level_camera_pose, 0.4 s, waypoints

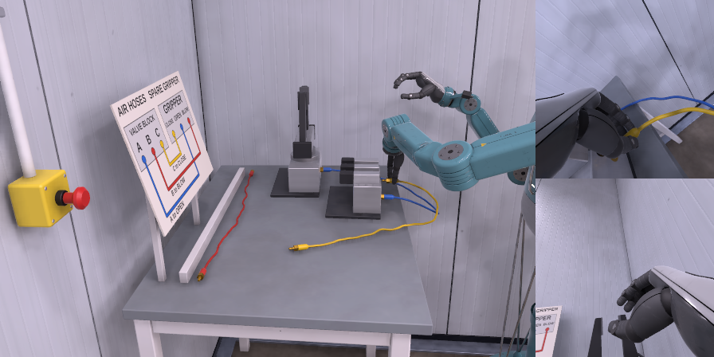R 405 315 1534, -94 16 -31, -32 -75 58, 26, tips 15 26 125, 21 67 126, 4 67 125. L 371 579 1448, -2 100 0, -14 0 -99, 9, tips 15 -35 124, 21 -59 126, 5 -60 125. Base. Camera 1520, -2 36 93, 100 5 0
R601579633406516469468425558026t500500500i500500500m500500500 L593645612498600500486500401009t500500500i500500500m500500500 B500500500

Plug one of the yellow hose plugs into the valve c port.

L590646612498600500486500401000t502483494i499513495m499505498
